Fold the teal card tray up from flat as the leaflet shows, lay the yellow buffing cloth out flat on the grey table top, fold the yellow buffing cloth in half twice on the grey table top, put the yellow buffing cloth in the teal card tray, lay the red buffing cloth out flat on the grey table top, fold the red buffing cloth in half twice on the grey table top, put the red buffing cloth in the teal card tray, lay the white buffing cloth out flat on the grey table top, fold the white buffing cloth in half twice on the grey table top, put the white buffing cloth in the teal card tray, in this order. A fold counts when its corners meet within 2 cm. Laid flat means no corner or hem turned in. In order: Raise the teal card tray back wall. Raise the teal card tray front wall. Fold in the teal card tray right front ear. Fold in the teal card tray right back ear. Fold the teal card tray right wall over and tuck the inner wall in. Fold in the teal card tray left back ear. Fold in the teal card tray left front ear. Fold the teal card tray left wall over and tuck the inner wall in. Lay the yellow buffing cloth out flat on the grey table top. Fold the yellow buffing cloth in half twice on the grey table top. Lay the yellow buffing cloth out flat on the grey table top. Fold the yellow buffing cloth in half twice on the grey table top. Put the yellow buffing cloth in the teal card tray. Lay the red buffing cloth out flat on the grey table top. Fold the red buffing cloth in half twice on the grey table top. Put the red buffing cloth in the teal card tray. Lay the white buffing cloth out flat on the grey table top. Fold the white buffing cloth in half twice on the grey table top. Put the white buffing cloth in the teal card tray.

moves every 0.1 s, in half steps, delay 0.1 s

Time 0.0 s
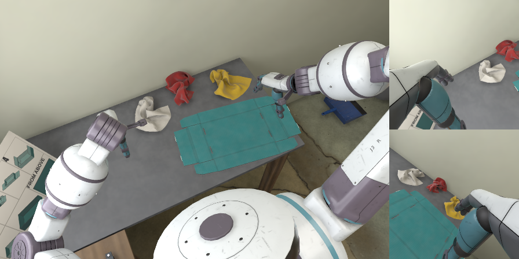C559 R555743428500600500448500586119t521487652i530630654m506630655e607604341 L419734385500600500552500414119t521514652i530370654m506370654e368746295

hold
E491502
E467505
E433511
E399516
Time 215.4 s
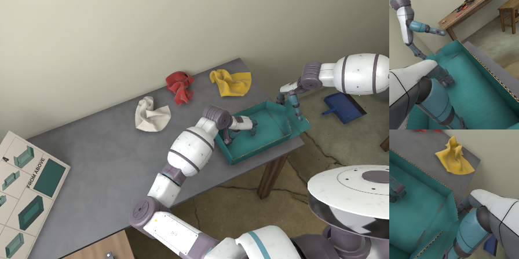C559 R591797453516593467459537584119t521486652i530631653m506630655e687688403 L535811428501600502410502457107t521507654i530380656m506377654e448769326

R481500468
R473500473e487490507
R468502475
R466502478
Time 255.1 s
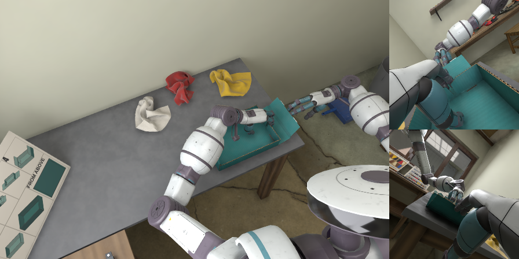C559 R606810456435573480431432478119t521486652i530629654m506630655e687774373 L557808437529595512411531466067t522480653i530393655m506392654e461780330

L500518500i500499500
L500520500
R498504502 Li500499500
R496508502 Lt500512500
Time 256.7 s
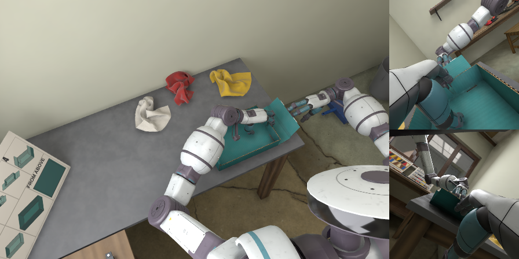C559 R603816456436573476432431475119t521486652i530629654m506630654e681776375 L557808438528595512411531466070t522481653i530391655m506391654e462780330

R494512501
R496512502500498498500
R496512502
R494512501500498500500
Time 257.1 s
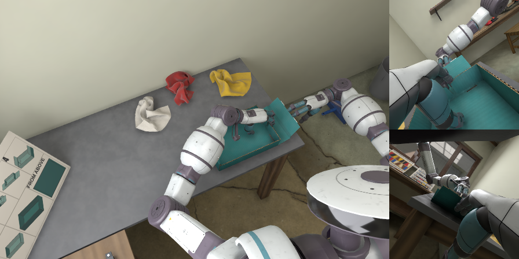C559 R602818456436573475432432473119t521486652i530629654m506630654e678776377 L557808438528595512411531466070t522481653i530391655m506391654e462780330

R494514501500498500500
R494512501500498500500
R494512501498498500500
R494512501
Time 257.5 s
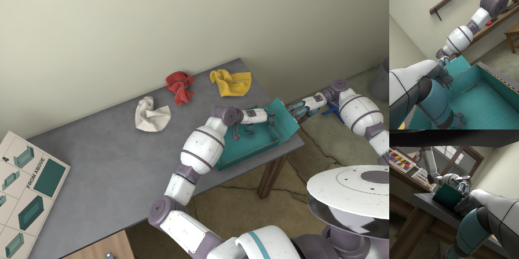C559 R601820456437573475432432472119t521486652i530629654m506630654e677777377 L557808438528595512411531466070t522481653i530391655m506391654e462780330

R492512501500498498500
R492512501500496498500
R492510499
R490506499500500500500
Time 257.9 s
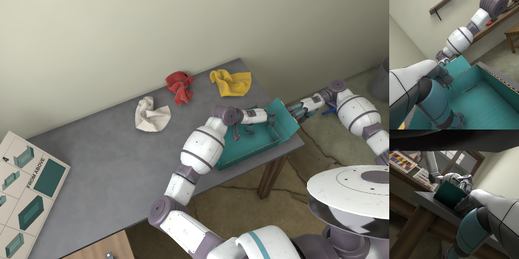C559 R599823456437573473433432471119t521486652i530629654m506630654e674777379 L557808438528595512411531466070t522481653i530391655m506391654e462780330

R490504497
R488504495
R490502495
R490498497m500501501
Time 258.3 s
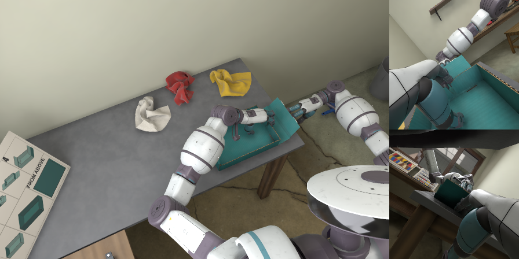C559 R597823455438573473433432471119t521486652i530629654m506630654e674778378 L557808438528595512411531466070t522482653i530391655m506391654e462780330

R492494499
R494494499
R494494499
R492494499e506494501
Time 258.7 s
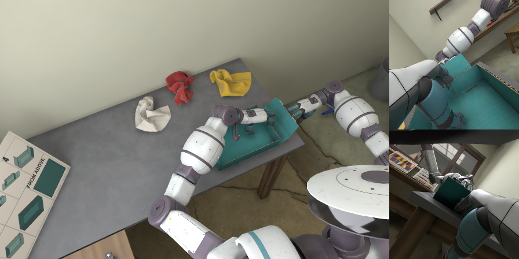C559 R596822454437573473433432471119t521486652i530629654m506630655e674778377 L557808438528595512411531466070t522481653i530391655m506391654e462780330

R492494499
R492492499m500501499
R492492497
R492492499
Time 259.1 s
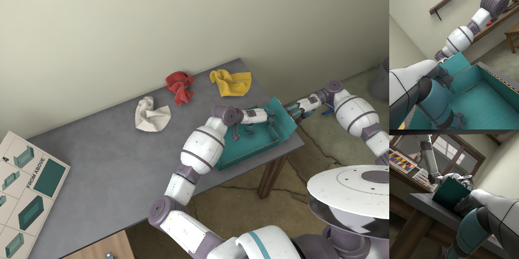C559 R594820453437573473433432471119t521486652i530629654m506629655e676778377 L557808438528595512411531466070t522482653i530391655m506391654e462780330

R492492499
R492492499
R494494497
R492494497m499503499
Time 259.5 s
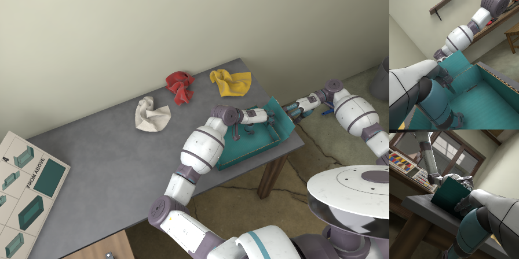C559 R593818453438573473432432471119t521486652i530629654m506629655e676778377 L557808438528595512411531466070t522482653i530391655m506391654e462780330

R490494497
R490494497
R490494497m500503500
R490494497i499501500
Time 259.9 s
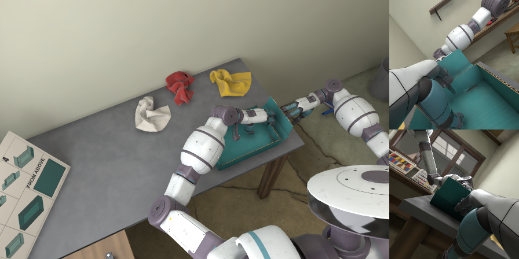C559 R592817452437573473433432471119t521486652i530629654m505629654e677778376 L557808438528595512411531466070t522482653i530391655m506391654e462780330

R490494497
R492496499m500503500
R494500499i500502499
hold
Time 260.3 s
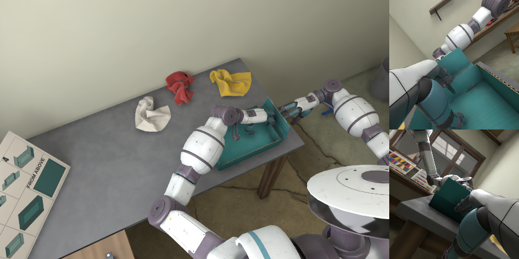C559 R590815451437573473433432472119t521486652i529628654m505630655e677778376 L557808438528595512411531466070t522482653i530391655m506391654e462780330

Ri501502499
R498502502m501503499
hold
hold
R502504502
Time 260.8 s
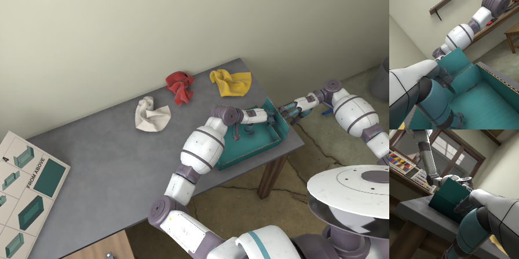C559 R590815451437573473433432472119t521486652i530625655m506630654e677778376 L557808438528595512411531466070t522482653i530391655m506391654e462780330

R506506505m501504500
R510510505
R511512507500498500500
R511514507
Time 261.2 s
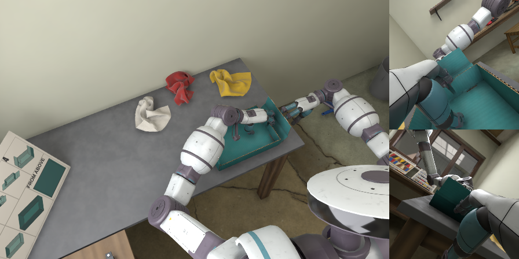C559 R592816452437573473433432472119t521486652i530625655m506632655e677778376 L557808438528595512411531466070t522482653i530391655m506391654e462780330

R511514507
R512516505m500501499
R510516505
R508514505
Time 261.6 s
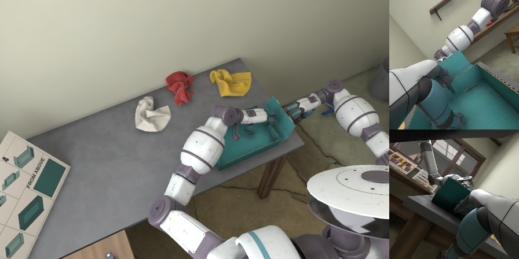C559 R594819453437573473433432471119t521486652i530625655m506632654e676778377 L557808438528595512411531466070t522482653i530391655m506391654e462780330

R504512504m499500500
Rm499499500
R500504502
hold
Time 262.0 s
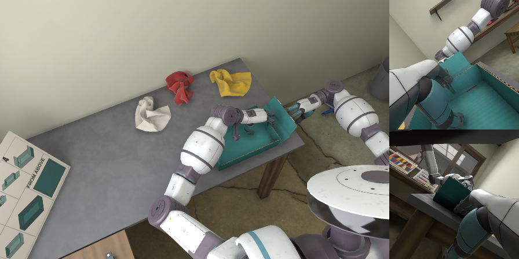C559 R595821453437573473433432471119t521486652i530625655m506632654e675778377 L557808438528595512411531466070t522482653i530391655m506391654e462780330

Rm500499501
hold
hold
R500504504
hold
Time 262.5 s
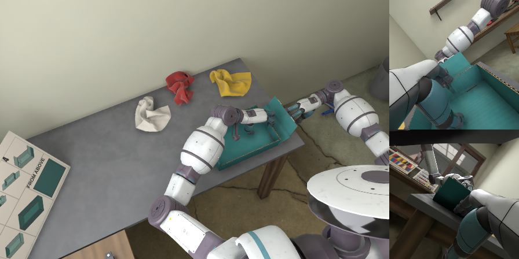C559 R595821453437573473433432471119t521486652i530625655m506630655e675778377 L557808438528595512411531466070t522482653i530391655m506391654e462780330

hold
R498502502
hold
L500502502500500500500
L498502502
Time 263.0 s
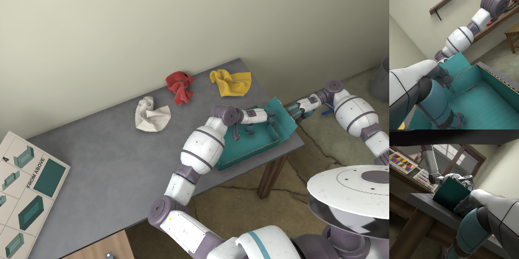C559 R595821454437573473433432471119t521486652i530625655m506630655e674778377 L557808438528595511411530466070t521482653i530391655m506391654e462780330

L496504500500500498500t500507500i500502500m500502500
L494496495t499505500i500499500m500499500
L494480495498500502500t500503500i500502500m500501500
L498464498498498504500t500505500i500498500m500498500
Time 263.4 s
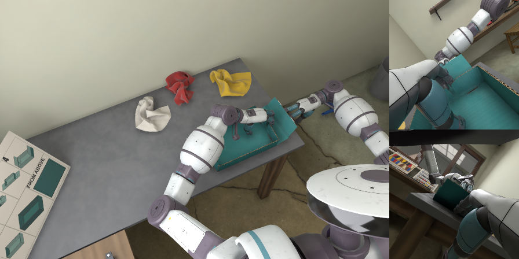C559 R595821454438573473433432471119t521486652i530625655m506630655e675778377 L557806437528595511411530465080t521491653i530391655m506391654e461779330

L500456500498498504500t500501500i499500500m499500500
L492462495497498506500t500504500i500496500m500497500
L481468492495498508500t500501500i500499500m500500501
L460482482493498511500t500503500i500497500m500497500
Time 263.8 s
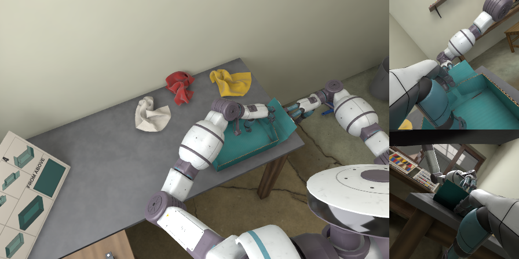C559 R595821454438573473433432471119t521486652i530625655m506630655e675778377 L555797436523597509410525463085t521495653i530389655m506389655e458774333

L439494471492496515500t500501500i501500500m500499500
L425502464492494517500t500504500i500497500m500496500
L424508462492494517500t500501500i500499500m500499500
L425514464492496517500t500503500i500496500m500497500e453472469
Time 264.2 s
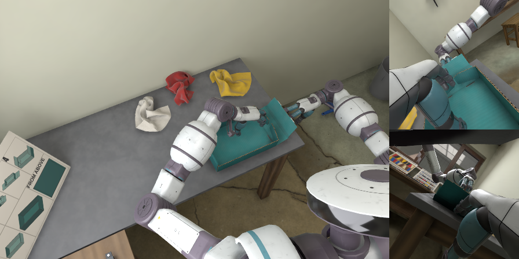C559 R595821454438573473433432471119t521486652i530625655m506630655e674778377 L540797429511599505410512459090t521497653i530387655m506386655e449769327

L429524466492498515500t500501500i500499500m500499500
L437528471493500513500t500504500i500496500m500496500
L450532477493502511500t500507500i500494500m500494500
L469532487t500508500i500492500m500492500
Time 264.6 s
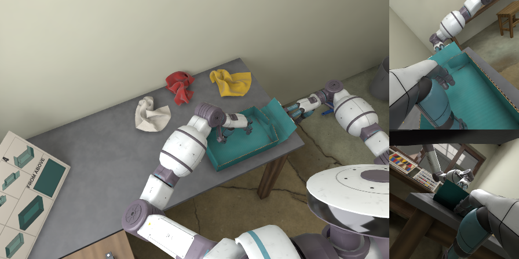C559 R595821454438573473433432471119t521486652i530625655m506630655e674778377 L527802423502600501409502458096t521500653i530383655m506384655e443766322

L488534495
L498530500
L500522502
L500512502
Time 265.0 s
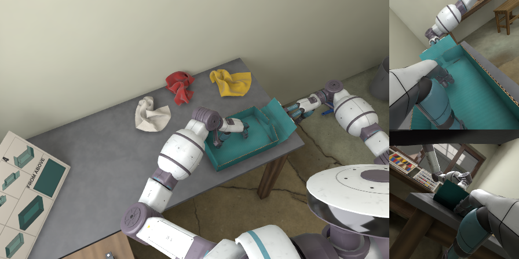C559 R595821454438573473433432471119t521486652i530625655m506630655e674778377 L524808422501600499409500458110t521507653i530377655m506377655e442767320

L500506500
hold
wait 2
L500504500
L500510500
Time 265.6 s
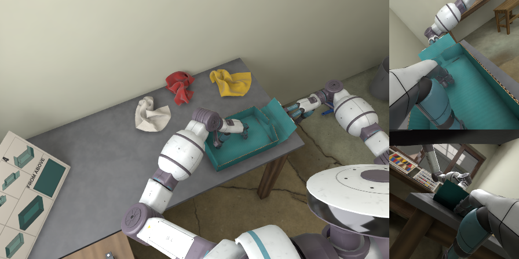C559 R595821454438573473433432471119t521486652i530625655m506630655e674778377 L524810422500600499409500458110t521507653i530377655m506377655e442768319

L500514500
L500514500
L498518500m500499500
L498520500
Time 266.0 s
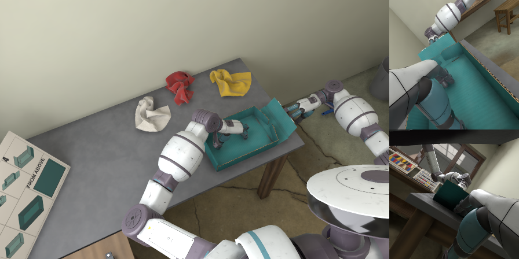C559 R595821454438573473433432471119t521486652i530625655m506630655e674778377 L525811422501600500409501458110t521507653i530377655m506378654e442769319

R500502500498500500500 L498520500
Rm500500499 L498522498m500498501
L498524498t501500500
Lm499498501
Rm500501500 L498524500496500504500
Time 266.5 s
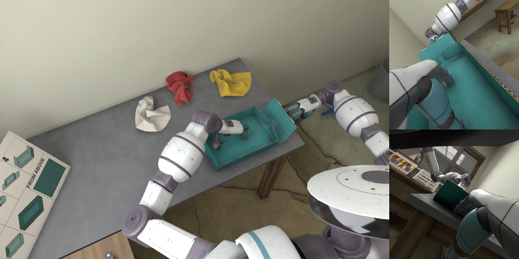C559 R595821453438573472433432472119t521486652i530625655m505630654e674778377 L525811423501600501409502458110t521508653i530377655m506378654e442769318

L498526500m499497502
Lt501500501
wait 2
Lm499496501
Rm501501500
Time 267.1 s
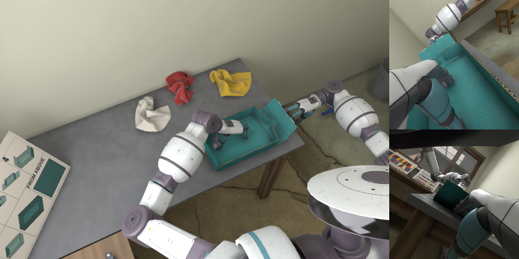C559 R595821453438573472433432472119t521486652i530625655m505630654e674778377 L525811422502600501409502458109t521507654i530377655m506378654e442769318

R498502504 Lm499495501
R494502503
R490502501502498500500
R488502501 Lt501500499m499494501
R488500501502498500500
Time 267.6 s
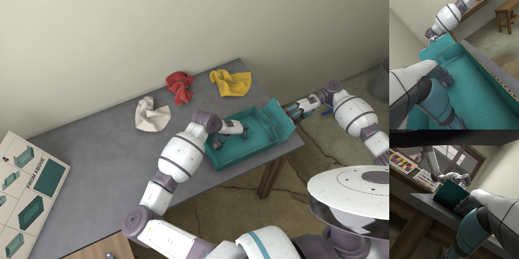C559 R594821453438573472433432471119t521486652i530625655m506630654e674778378 L525811422502600501409502458109t521507654i530377655m506378654e442769318

R490498501 Lt501500499m498494501
R490494499500500498500m499501500
R490492499500500496500m499503500
R490492499
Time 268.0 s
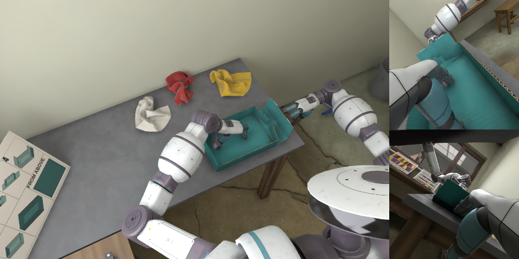C559 R593819453438573473433432470119t521486652i530624655m507626655e674778377 L524811422502600501409502459111t521508652i530377655m506378654e442769318

R490490499502498496500i500507498m499507499 Lt501499501m498493502
R488488497502498496500i500509497m499509499 Lm498493501
R498506502500500500500i500511496m499511498 Lt501498501m498492501
R498510502i501513496m499512498
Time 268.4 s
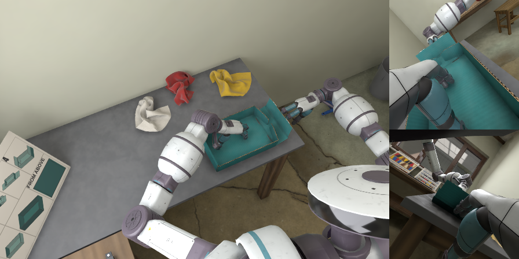C559 R592818453439575473432434469117t521486652i529622656m506624656e675778377 L524811423502600502409503459111t521509653i530377655m506378655e442769318

Ri501512496m499512498
Ri501511496 Lt501498501m499492501
Ri501511496m499510498
L500526498t501497501
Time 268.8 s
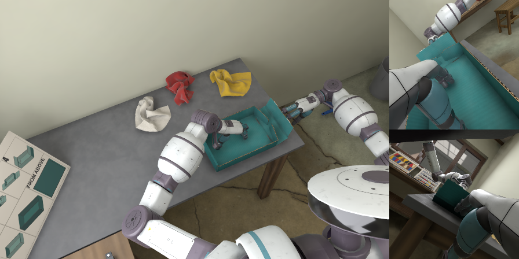C559 R593819453438574473432433469119t521486652i529628654m506630655e675778377 L524811423502600502409503458110t521508653i530377655m506377655e442769318

Ri501510496m499509498
R492500499500498498500t500503501i501499500m500501499
R494498501t500506502i500493501m500495500 Lm498491500
R498498502t500509501i500490500m500491500 Lt501498500
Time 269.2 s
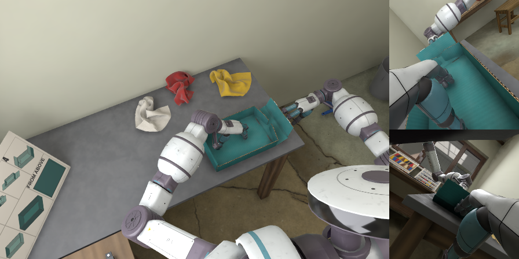C559 R593819453439574473432433469119t522488652i530626655m506628654e674778377 L524811422502600502409503458110t521507654i530377655m506377655e442769318

R507500507t500510501i500493499m500490500
R513500509500498496500t500504500m500495500 Lm499492500
R515498512t500503500i500501499m500496500 Lm499493500
R515498512t500496500i500507500m500504500
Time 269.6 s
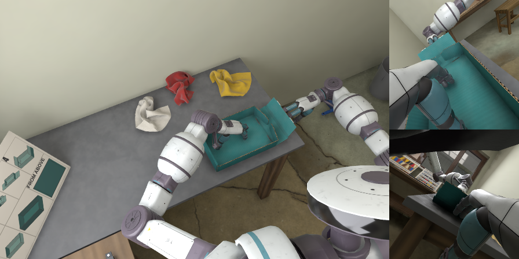C559 R594818454440575473432434468100t522497654i530616655m506619655e674777378 L524811422502600501409502458110t521507653i530377655m505376655e442769318

R515498512498498500500
R515494512t500498500i500502500m500503500
R515486512500498498500t500497500i500503500m500504500
R517474510503498494500t500501500i500498500m500499500 Lt502499501
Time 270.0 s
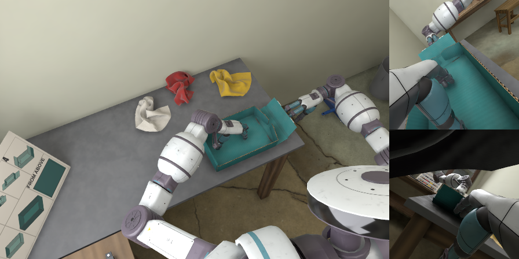C559 R597816455440575472432434468107t522494654i530622655m506622655e674776380 L524811422502600501409502458110t521507653i530377655m505376654e442769318

R517460510503500490500t500503500
R513450509505500490500t500498500i500501500m500500499 Lm500493501
R509444509505500490500t500500499i500499500m500498500e532472505 Lt502499500
R501444506505500488500t500503499i500495500m500495500
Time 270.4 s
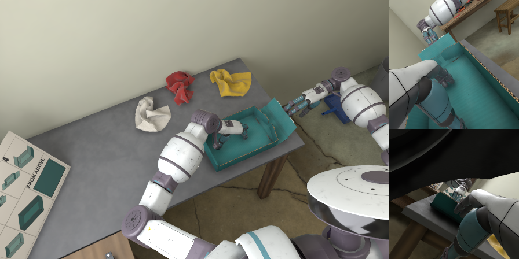C559 R601807457445580474428440465109t522493654i530623655m506622654e679772380 L524811422502600501409502458110t521507654i530377655m506376654e442769318

R494444501505500488500t500508500i500491500m500491501 Lt501499500i500501500m500498500
R484444496505500490500t500509500i500491500m500489500 Lt500496501i500503500m500501500
R481444494503500490500t500510500i500490500m500490500 Lt500496501
R473454491503500490500t500510500i500490500m500490500 Lt500496501i499500500
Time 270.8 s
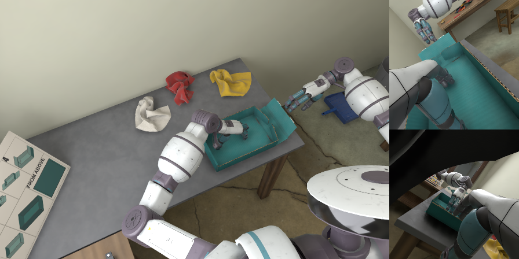C559 R599794456454586478423448463085t522504654i530610655m506609655e685766382 L524811423502600501409502458110t521508653i530380655m506377653e442769318

R459470484503500492500t500509500i500497500m500495500e506490505 Lt500497501i500499500
R450484479503500494500t500509500i500497500m500495500 Li500499500
R448494477503500494500t500502500i500497500m500495500 Li500499500
R452506479502500496500t500503500i500494500m500495500 Lt500498500
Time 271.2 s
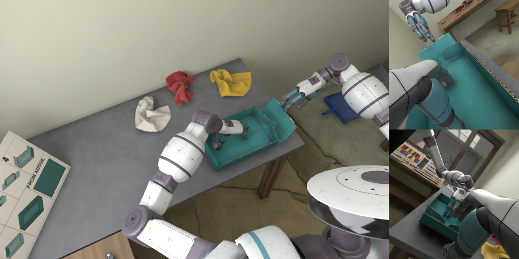C559 R591789453458589480420454462069t522514654i530604655m506603655e686764382 L524811423502600501409502458110t521508653i530378655m506377653e442769318

R456526481502500496500t500503500i500496500m500495500
R465542486t500506500i500495500m500495500 Lm500500501
R475546491498500502500t500508500i500495500m500495500
R486542495498500504500t500510500i500493500m500495500
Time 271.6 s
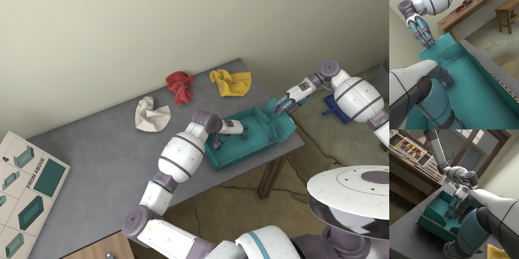C559 R582796448460590480419456461056t522520654i529597655m506595655e682769381 L524811423501600501409502458111t521509653i530377655m506377653e442769318

R492534497498500504500t500504500i500494500m500495500e497510494 Lt501498501
R494524499500500504500t500503500i500494500m500495500 L498526498
Ri500497499m500499499
Rt500508499i500494499m500498499
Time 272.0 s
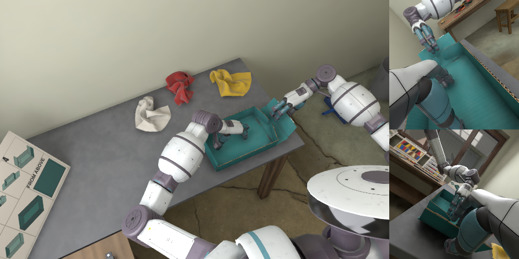C559 R581800448458589480420453461045t522525654i529590655m506590655e682770380 L525811423501600501409502458111t521508653i530377655m506377653e442769318

Rt499502500i500498500m500498500
Rt500502499i500499500m500499500
R500504504t500499500
R498510504t500501500
R496514502498500500500t500504500i500497500m500499500
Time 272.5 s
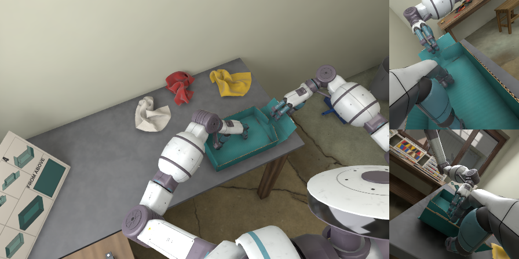C559 R581800448458588480420453461039t522529653i529587654m506589654e681770380 L525811423501600501409502458110t521508653i530377655m506377653e442769318

R496514502498502502500t500502500i500498500m500498500
R498514502t500502500m500499500
R500514502t500508499i500496500m500498500
R498514502t500499500i501500500
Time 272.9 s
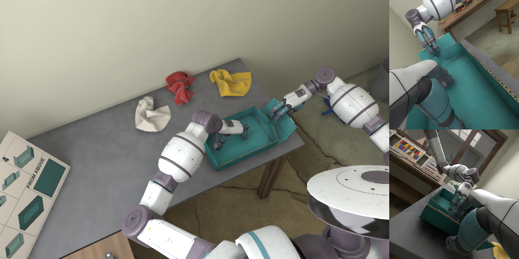C559 R580803448457588480420452463035t522531653i529585654m506587654e681772379 L525811423501600501409502458110t521508653i530377655m506377653e442769318

R498514502498500500500t500501500i500499500m500499500
R496514502t500497500i500501500m500499500
R496514504t500501500m500501500
R494512501t500504499i500497499m500499500
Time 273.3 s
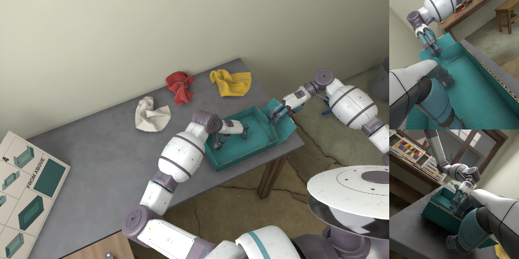C559 R580805447457588479420452463031t522533653i530584654m506586654e680773379 L525811423501600501409502458110t521508653i530377655m506377653e442769318

R492508499t500506499i500496499
R490504499
R488502499502500498500t500495501i500503501
R488502499502500496500
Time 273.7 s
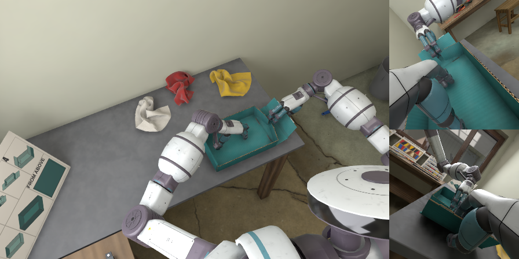C559 R578806447457588479420452463024t522538652i530581653m506585654e679773379 L525811423501600501409502458110t521508653i530377655m506377653e442769318

R488502499i500503501m499499501
R488502497500500498500
R486504497500500496500
R486504497
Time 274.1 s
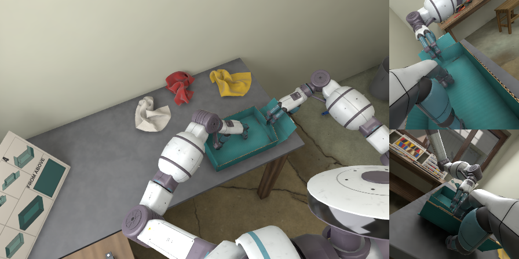C559 R576806446459589480420454462032t522532653i530584655m505584655e679773379 L525811423501600501409502458111t521508653i530377655m506377653e442769318

R488502499502500496500
R490500499502500496500
R490498499503500494500
R490498499503500492500t500501500
